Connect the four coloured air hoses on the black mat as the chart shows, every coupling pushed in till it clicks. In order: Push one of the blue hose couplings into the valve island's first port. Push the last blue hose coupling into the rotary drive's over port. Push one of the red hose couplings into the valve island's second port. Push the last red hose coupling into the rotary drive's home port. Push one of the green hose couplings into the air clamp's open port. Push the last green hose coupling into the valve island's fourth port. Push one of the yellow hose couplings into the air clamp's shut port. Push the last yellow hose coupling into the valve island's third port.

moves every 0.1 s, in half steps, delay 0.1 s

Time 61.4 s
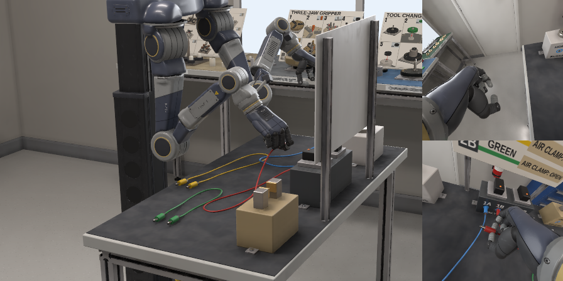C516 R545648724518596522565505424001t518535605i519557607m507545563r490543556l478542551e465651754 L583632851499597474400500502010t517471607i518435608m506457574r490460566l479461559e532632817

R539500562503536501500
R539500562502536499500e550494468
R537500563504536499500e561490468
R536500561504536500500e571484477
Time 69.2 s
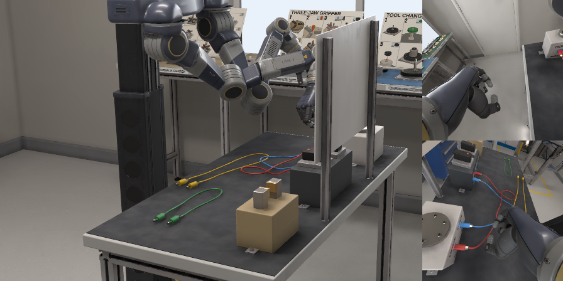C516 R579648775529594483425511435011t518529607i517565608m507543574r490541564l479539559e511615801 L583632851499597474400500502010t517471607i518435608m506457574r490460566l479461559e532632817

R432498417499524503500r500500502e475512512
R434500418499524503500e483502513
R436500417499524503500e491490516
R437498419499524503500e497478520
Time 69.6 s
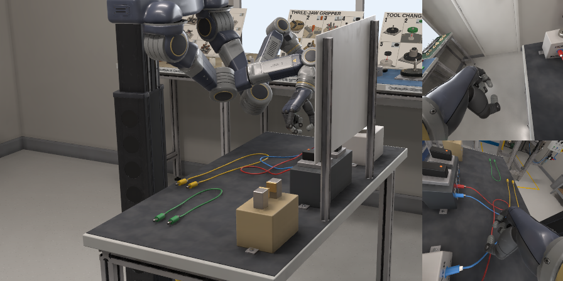C516 R564648757523595477414509450011t518529606i517565608m507543574r490541566l479539559e504617805 L583632851499597474400500502010t517471607i518435608m506457574r490460566l479461559e532632817

R436498422499524503500e505468519
R435498420499524503500e515462516
R434498416499524503500e525458510
R435496415499524503500e531472492
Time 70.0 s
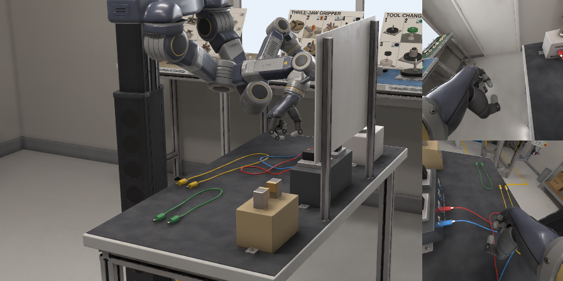C516 R550648740517595474406508466011t518529606i517565608m507543574r490541566l479539559e505611809 L583632851499597474400500502010t517471607i518435608m506457574r490460566l479461559e532632817

R438496417501524502500e534492476
R436498417501524502500e536504465
R434498416499524503500e537508458
R434498418499524503500e540508453
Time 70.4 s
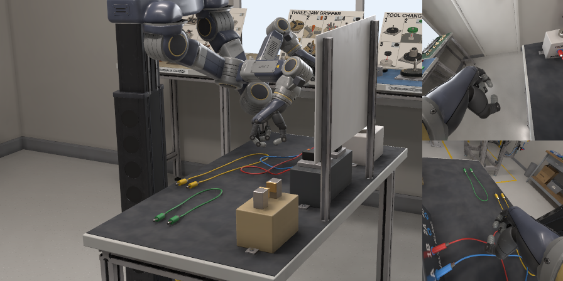C516 R536647722510595472401506484011t518529606i517565608m507543574r490541566l479539559e511608805 L583632851499597474400500502010t517471607i518435608m506457574r490460566l479461559e532632817

R433498421501524502500e541508446
R433498421501522502500e542506441
R433500421501522502500e541504435
R434504423501524502500e540502427
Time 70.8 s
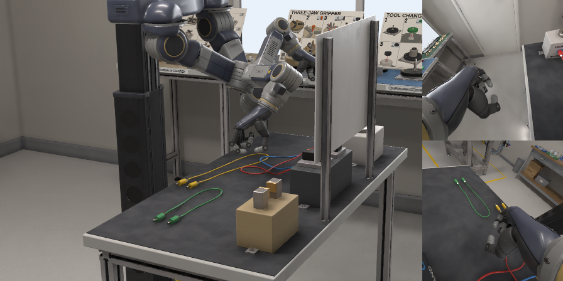C516 R521647704504596471400504502011t518529606i517565608m507543574r490541566l479539559e520610794 L583632851499597474400500502010t517471607i518435608m506457574r490460566l479461559e532632817

R438506421501524502500e538502419
R438510421501524502500e533502412
R435512420501524502500e526504406
R433514421501522502500e520502402
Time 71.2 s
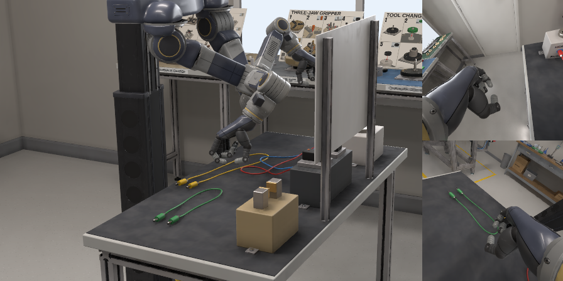C516 R507649687497596473402503520011t518529606i517565608m507543574r490541566l479539559e528610776 L583632851499597474400500502010t517471607i518435608m506457574r490460566l479461559e532632817

R433514421501522502500e513500399
R436516422500524500500e506498397
R437522426500524500500e497498396
R435522426501522502500e488496395
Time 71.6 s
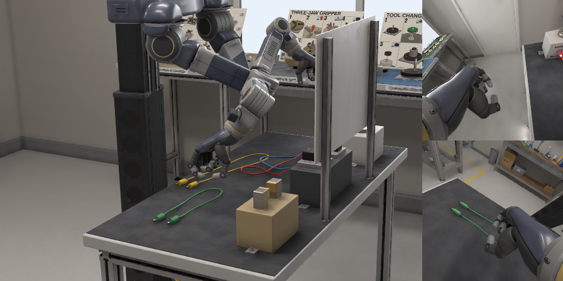C516 R492653670491596475407501537011t518529606i517565608m507543574r490541566l479539559e531610753 L583632851499597474400500502010t517471607i518435608m506457574r490460566l479461559e532632817

R435520424501522502500e479494395
R442518432500520500500e474492405
R454514447500516500500
R473506470
